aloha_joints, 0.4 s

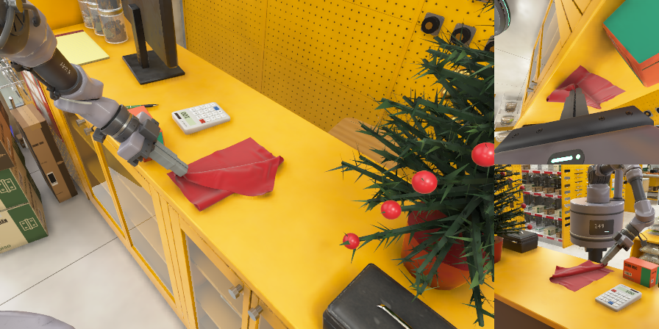R joints -9 68 76 -71 65 -60, 584 -84 1026, 5 -67 -74, 100 3 4, 1. Torso joints 355. Camera 8 -246 1580, 74 1 -68, 5 -100 4
[-0.165, 1.179, 1.326, -1.247, 1.141, -1.053, 0.01, 0.355]

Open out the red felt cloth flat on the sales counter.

[-0.161, 1.183, 1.326, -1.235, 1.072, -1.042, 0.32, 0.355]
